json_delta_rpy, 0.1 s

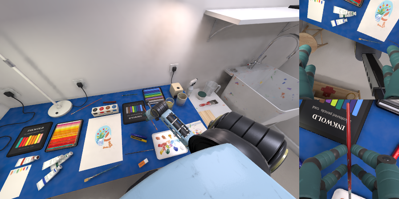R 437 -256 116, 46 1 -89, 2 -100 0, 3, tips 19 -10 131, 19 9 131, -19 10 131, -19 -10 131. L 466 328 524, 0 0 -100, 0 -100 0, 112, tips 19 66 131, 19 -66 131, -19 -66 131, -19 66 131. Base. Head -34 49. Camera 118 -43 731, 54 -37 -75, -56 -83 0

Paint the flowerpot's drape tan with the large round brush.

{"right": {"position": {"x": 0.2, "y": -3.1, "z": 4.7}, "rotation": {"roll": -0.2, "pitch": -1.8, "yaw": 0.2}, "grip": 0.00}}
